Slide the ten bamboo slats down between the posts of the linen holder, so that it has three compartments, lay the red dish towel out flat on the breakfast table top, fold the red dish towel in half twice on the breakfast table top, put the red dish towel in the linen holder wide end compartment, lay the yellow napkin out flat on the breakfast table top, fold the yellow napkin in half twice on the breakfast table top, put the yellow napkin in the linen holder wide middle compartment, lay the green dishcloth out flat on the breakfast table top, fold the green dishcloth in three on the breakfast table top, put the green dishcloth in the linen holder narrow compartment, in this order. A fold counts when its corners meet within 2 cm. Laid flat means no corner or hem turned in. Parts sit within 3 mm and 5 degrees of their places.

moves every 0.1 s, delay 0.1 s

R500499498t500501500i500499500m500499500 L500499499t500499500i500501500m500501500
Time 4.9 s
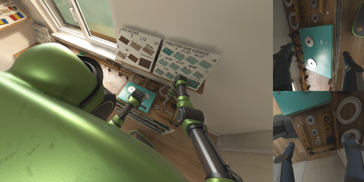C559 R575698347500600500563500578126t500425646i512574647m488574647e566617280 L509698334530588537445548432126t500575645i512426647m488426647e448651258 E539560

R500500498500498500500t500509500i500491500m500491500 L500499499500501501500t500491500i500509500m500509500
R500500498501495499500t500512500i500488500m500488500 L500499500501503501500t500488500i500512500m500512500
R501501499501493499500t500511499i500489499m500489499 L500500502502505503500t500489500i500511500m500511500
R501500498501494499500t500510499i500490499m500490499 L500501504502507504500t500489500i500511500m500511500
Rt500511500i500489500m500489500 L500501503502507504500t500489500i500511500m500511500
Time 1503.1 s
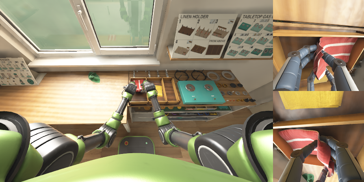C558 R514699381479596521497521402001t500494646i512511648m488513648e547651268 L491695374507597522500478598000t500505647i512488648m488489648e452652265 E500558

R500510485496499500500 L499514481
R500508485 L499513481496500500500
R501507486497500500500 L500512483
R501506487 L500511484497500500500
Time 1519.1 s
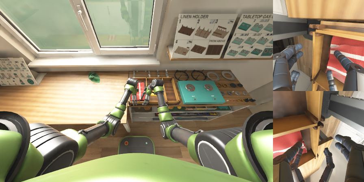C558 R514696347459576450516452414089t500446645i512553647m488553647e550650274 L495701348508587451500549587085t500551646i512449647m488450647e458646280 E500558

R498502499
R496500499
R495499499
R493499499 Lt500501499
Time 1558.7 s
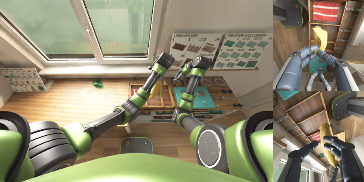C558 R580645373466594500471489405013t500491645i512521647m488521647e570641290 L541637369507600500500500600000t500503642i512490648m488490647e488626295 E500558

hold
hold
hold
B500502500
B500509500
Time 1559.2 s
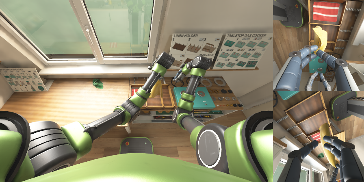C558 R580645373466594500471489405013t500491645i512521647m488521647e570641290 L541637369507600500500500600000t500503642i512490648m488490647e488626295 E500558

B500519499
B500530499
B500540499
B499549500
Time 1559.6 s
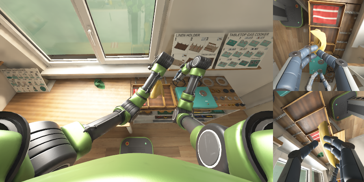C558 R578645373465594500471489405013t500491645i512521647m488521647e569641290 L540637369507600500500500600000t500503642i512490648m488490647e487626295 E500558

B499556499
B499562499
B500566498
B500569499
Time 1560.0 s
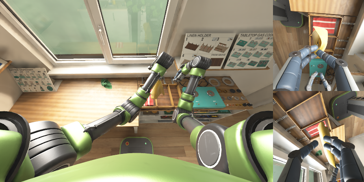C558 R579645373466594500471489405013t500491645i512521647m488521647e573641290 L541637369507600500500500600000t500503642i512490648m488490647e491626295 E500558

B499571499
B499572499
B499570498
B500567499
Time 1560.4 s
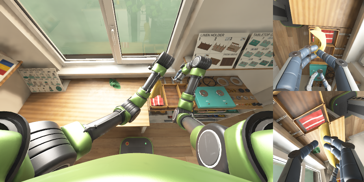C558 R580645373466594500471489405013t500491645i512521647m488521647e573641290 L541637369507600500500500600000t500503642i512490648m488490647e491626295 E500558

B500562499
B500556499
B499548499
B499539499
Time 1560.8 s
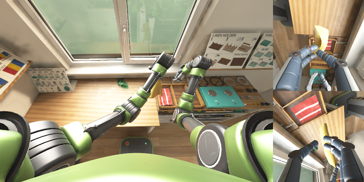C558 R581645373466594500471489405013t500491645i512521647m488521647e574641290 L542637369508600500501500600000t500503642i512490648m488490647e492626295 E500558

B500530499
B500520500
B500510500
hold
